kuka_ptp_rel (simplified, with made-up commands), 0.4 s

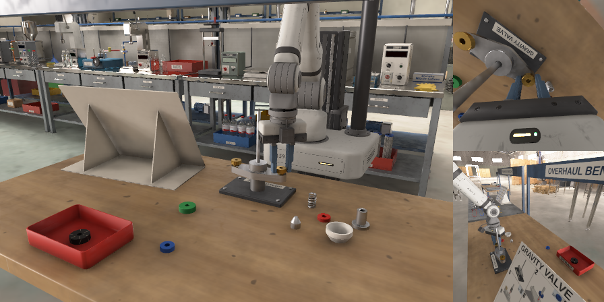R joints -11 17 126 0 36 150, 456 80 86, 0 0 -100, -65 76 0, 27. Torso joints 505. Base. Camera 1275 421 420, -81 -50 -31, -52 85 -1

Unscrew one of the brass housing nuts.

PTP_REL {A1 0.04, A2 0.06, A3 -0.05, A4 -0.08, A5 -0.01, A6 -7.70}
GRIP(0.4)
